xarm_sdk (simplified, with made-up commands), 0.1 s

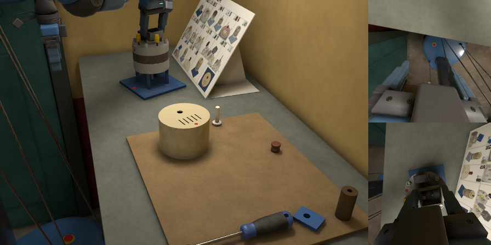R 474 224 1043, -10 28 -96, 94 35 0, 57. L 161 211 977, 0 0 -100, 0 -100 0, 94. Base. Camera 246 -959 1406, 23 83 -51, 96 -28 -1
right.set_servo_cartesian([474.3, 224.1, 1043.3, 179.9, -17.1, 110.5])
right.set_gripper_position(517)
left.set_servo_cartesian([161.0, 211.5, 977.0, 180.0, 0.0, 0.0])
left.set_gripper_position(850)
base.move(0.0, 0.0, 0.0)

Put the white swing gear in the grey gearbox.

right.set_servo_cartesian([474.1, 224.5, 1043.3, 179.9, -17.1, 110.5])
right.set_gripper_position(581)
left.set_servo_cartesian([161.1, 211.5, 977.0, 180.0, 0.0, 0.0])
